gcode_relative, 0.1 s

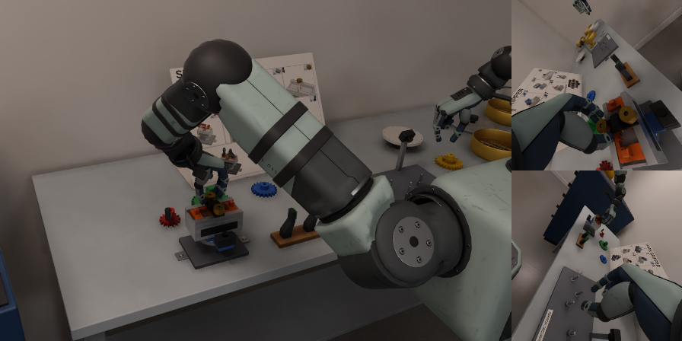R 431 -281 1018, 0 -1 -100, 42 91 -1, 10, tips 12 23 104, 12 56 105, 5 37 62, -8 34 55. L 520 260 939, 1 -1 -100, -37 93 -1, 28, tips 13 -19 104, 19 -60 105, 5 -60 105, -8 -34 55. Base. Camera -291 611 1520, 75 -42 -51, -46 -89 6

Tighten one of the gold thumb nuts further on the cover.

T2 G91 G1 X-0.3 Y0.6 Z0.1 A0.0 B0.0 C4.2 S28.1
